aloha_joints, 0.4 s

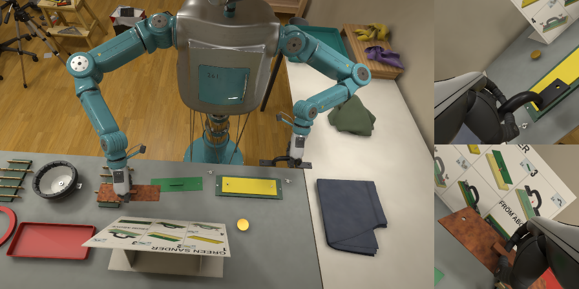R joints 76 59 -94 93 53 -41 45, 546 -328 969, 1 0 -100, 99 11 1, 3, tips 18 33 108, 19 56 109, 6 45 63. L joints 24 71 -41 137 32 -71 62, 380 288 1002, 0 0 -100, -100 0 0, 7, tips 16 -31 107, 18 -60 109, 6 -45 63. Torso joints 410. Base. Camera 852 -37 1857, -52 3 -85, -4 100 6
[0.418, 1.241, -0.721, 2.387, 0.555, -1.236, 1.085, 0.07, 0.016, -0.031, 0.107, 0.018, -0.060, 0.109, 0.006, -0.045, 0.063, 1.321, 1.035, -1.635, 1.618, 0.917, -0.714, 0.783, 0.03, 0.018, 0.033, 0.108, 0.019, 0.056, 0.109, 0.006, 0.045, 0.063, 0.410, 0.000, 0.000, 0.000]

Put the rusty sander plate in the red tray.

[0.418, 1.242, -0.721, 2.386, 0.555, -1.235, 1.085, 0.00, 0.017, -0.046, 0.098, 0.023, -0.038, 0.094, 0.006, -0.045, 0.063, 1.323, 1.035, -1.634, 1.620, 0.919, -0.717, 0.782, 0.00, 0.019, 0.050, 0.095, 0.024, 0.034, 0.091, 0.006, 0.045, 0.062, 0.411, 0.035, -0.110, 0.002]
